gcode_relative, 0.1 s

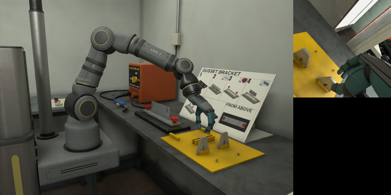R 398 -303 91, 0 1 -100, 4 -100 -1, 23, tips 13 21 105, 18 57 106, 3 57 105. Base. Camera -94 -807 336, 47 86 -21, 88 -47 1

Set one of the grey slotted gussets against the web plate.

G91 G1 X-0.6 Y-1.6 Z-5.3 A0.0 B0.0 C-0.3 S23.7
